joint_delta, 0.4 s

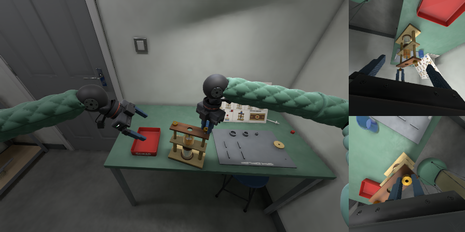R joints 76 57 -74 134 87 -98 -44, 553 -204 261, 0 0 -100, -86 -50 0, 25. L joints 73 57 -72 136 90 -58 -19, 559 70 304, 9 -65 -75, 99 -3 15, 109. Torso joints 680. Base. Camera 147 -10 690, 76 -9 -64, -12 -99 0

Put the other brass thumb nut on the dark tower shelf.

R497500498499496502499492 B500500500
